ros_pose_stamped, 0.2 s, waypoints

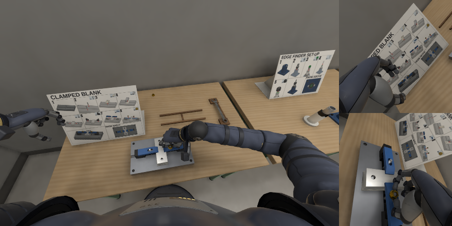R 355 -10 81, -4 -2 -100, 37 93 -3, 8, tips 10 31 106, 26 63 108, 6 44 72, -10 41 64, -22 40 58. L 351 430 273, 0 0 -100, -98 18 0, 49, tips 15 -15 124, 24 -78 125, 6 -79 125, -10 -40 66, -21 -39 60. Base. Camera 124 -1 680, 59 -1 -80, -1 -100 0
right_pose: {position: {x: 0.3552, y: -0.0102, z: 0.0809}, orientation: {x: -0.187, y: -0.982, z: 0.012, w: 0.018}}
right_gripper: {position: 0.0077}
right_thumb: {thumb_x: 0.0105, thumb_y: 0.0309, thumb_z: 0.1064}
right_index: {index_x: 0.0264, index_y: 0.0628, index_z: 0.1082}
right_middle: {middle_x: 0.0061, middle_y: 0.0444, middle_z: 0.0719}
right_ring: {ring_x: -0.0097, ring_y: 0.0406, ring_z: 0.0644}
right_little: {little_x: -0.0216, little_y: 0.0397, little_z: 0.0579}
left_pose: {position: {x: 0.3512, y: 0.4296, z: 0.2726}, orientation: {x: 0.642, y: -0.767, z: 0.002, w: 0.000}}
left_gripper: {position: 0.0488}
left_thumb: {thumb_x: 0.0149, thumb_y: -0.0145, thumb_z: 0.1244}
left_index: {index_x: 0.0235, index_y: -0.0782, index_z: 0.1254}
left_middle: {middle_x: 0.0064, middle_y: -0.0786, middle_z: 0.1251}
left_ring: {ring_x: -0.0097, ring_y: -0.0404, ring_z: 0.0661}
left_little: {little_x: -0.0214, little_y: -0.0388, little_z: 0.0595}
base: {forward: 0.0000, left: 0.0000, turn_left: 0.000}

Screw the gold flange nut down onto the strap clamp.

right_pose: {position: {x: 0.3553, y: -0.0101, z: 0.0810}, orientation: {x: -0.187, y: -0.982, z: 0.011, w: 0.018}}
right_gripper: {position: 0.0025}
right_thumb: {thumb_x: 0.0075, thumb_y: 0.0349, thumb_z: 0.1054}
right_index: {index_x: 0.0284, index_y: 0.0578, index_z: 0.1072}
right_middle: {middle_x: 0.0061, middle_y: 0.0444, middle_z: 0.0711}
right_ring: {ring_x: -0.0097, ring_y: 0.0405, ring_z: 0.0639}
right_little: {little_x: -0.0214, little_y: 0.0397, little_z: 0.0580}
left_pose: {position: {x: 0.3512, y: 0.4294, z: 0.2727}, orientation: {x: 0.641, y: -0.768, z: 0.002, w: 0.001}}
left_gripper: {position: 0.0491}
left_thumb: {thumb_x: 0.0150, thumb_y: -0.0146, thumb_z: 0.1244}
left_index: {index_x: 0.0234, index_y: -0.0781, index_z: 0.1253}
left_middle: {middle_x: 0.0064, middle_y: -0.0784, middle_z: 0.1250}
left_ring: {ring_x: -0.0097, ring_y: -0.0406, ring_z: 0.0656}
left_little: {little_x: -0.0212, little_y: -0.0386, little_z: 0.0597}
